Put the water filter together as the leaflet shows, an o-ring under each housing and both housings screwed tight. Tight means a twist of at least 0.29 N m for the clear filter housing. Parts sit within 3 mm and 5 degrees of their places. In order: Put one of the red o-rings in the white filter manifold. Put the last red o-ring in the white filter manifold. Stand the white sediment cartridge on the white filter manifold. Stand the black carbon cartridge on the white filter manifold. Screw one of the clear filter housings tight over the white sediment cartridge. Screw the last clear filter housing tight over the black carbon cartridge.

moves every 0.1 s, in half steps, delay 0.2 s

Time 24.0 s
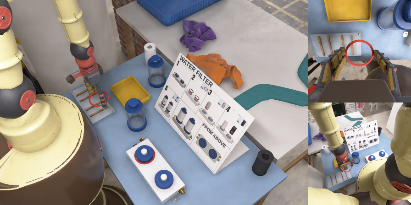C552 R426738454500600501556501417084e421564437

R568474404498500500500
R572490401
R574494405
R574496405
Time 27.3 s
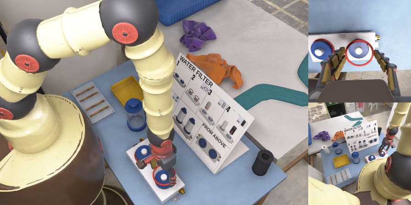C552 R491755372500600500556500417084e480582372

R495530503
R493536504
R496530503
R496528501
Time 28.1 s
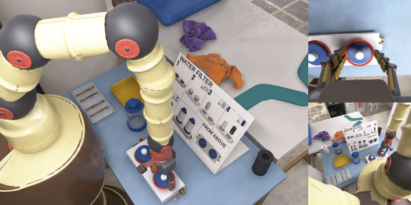C552 R491765373500600500556500417084e479593373

hold
hold
R496500501500500500514
R496500501500500500512
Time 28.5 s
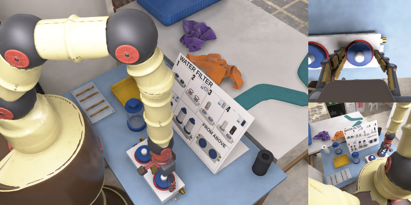C552 R491768373500600500556500417084e479594373

hold
hold
hold
hold
hold
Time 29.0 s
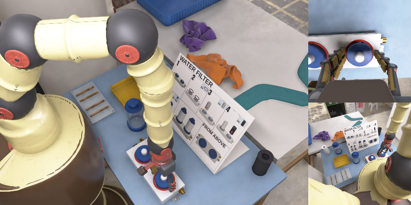C552 R491768373500600500556500417091e479595373

hold
R498494500500500500484
R498476500
R498456502
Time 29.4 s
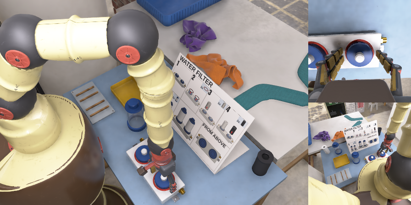C552 R491768373500600500556500417093e479595373

R497434515
R494422530
R494428548
R491446563
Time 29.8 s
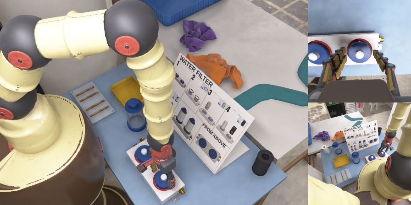C552 R491758374500600500556500417080e479583375

R489460568
R489472555
R492482538
R491490526
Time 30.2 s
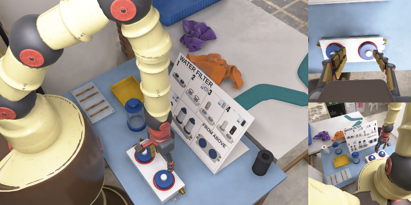C552 R490747386500600500556500417080e477574386

R493492524
R491492526
R492490528
R492488528
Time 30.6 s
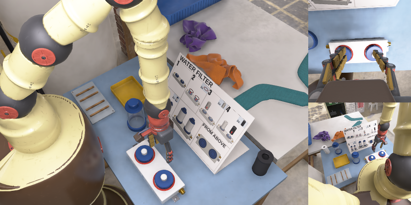C552 R490745392500600500556500417080e477572391

R493486534
R490474559
R492462588
R489454606
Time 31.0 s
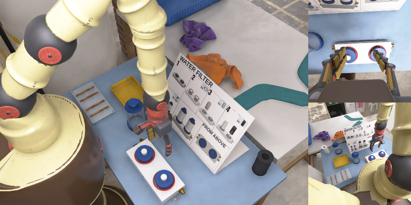C552 R489742399500600500556499417080e473569398

R488454609
R490456608
R492462608
R494470611
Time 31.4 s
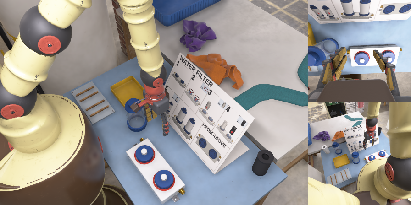C552 R487734420500600500556499417080e462562412

R492478612
R491484614
R491484614
R491484612
